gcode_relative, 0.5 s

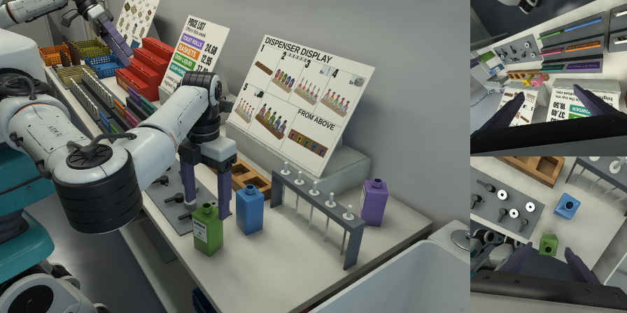R 273 -435 946, 0 0 -100, 3 -100 0, 85. L 540 174 1090, 21 -60 -77, 41 77 -48, 128. Base. Camera -177 -895 1445, 66 55 -51, 64 -77 0

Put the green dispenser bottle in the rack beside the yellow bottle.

T1 G91 G1 X0.0 Y-0.1 Z-12.4
